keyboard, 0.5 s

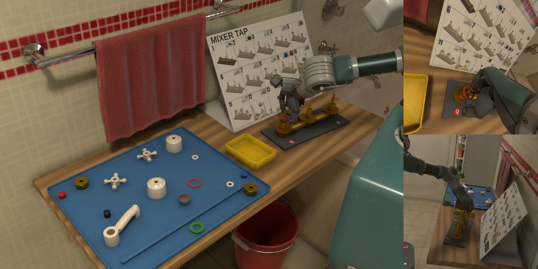R 253 623 984, -3 100 2, -16 -2 99, 19, tips 16 21 107, 18 66 108, 6 45 65, -10 42 58, -22 41 52. Base. Camera 698, 0 57 82, 100 -1 0

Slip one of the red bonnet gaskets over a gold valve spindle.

> f13 x4
